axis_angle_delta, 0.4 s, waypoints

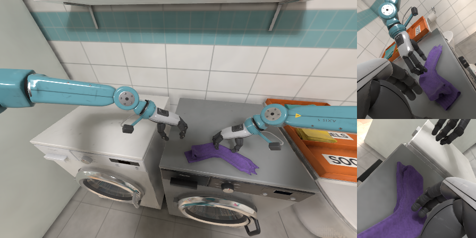R 511 -142 41, 0 0 -100, 17 99 0, 51, tips 15 14 124, 21 80 125, 4 80 125. L 478 76 116, 4 -17 -98, -26 95 -17, 42, tips 15 -18 125, 21 -75 125, 4 -75 125. Base. Head 9 40. Camera 173 13 469, 76 11 -65, 15 -99 0

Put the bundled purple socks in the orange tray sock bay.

right position: 0.4 0.1 -2.2; rotation: 0.23 -0.92 0.31 0.1; gripper: 5.0; thumb: 0.0 0.0 0.0; index: 0.0 0.0 0.0; middle: 0.0 0.0 0.0
left position: 0.0 0.0 0.0; gripper: 4.2; thumb: 0.0 0.0 0.0; index: 0.0 -0.1 0.0; middle: 0.0 0.0 0.0
base: 0.0 0.0 0.0
head: -0.1 0.0
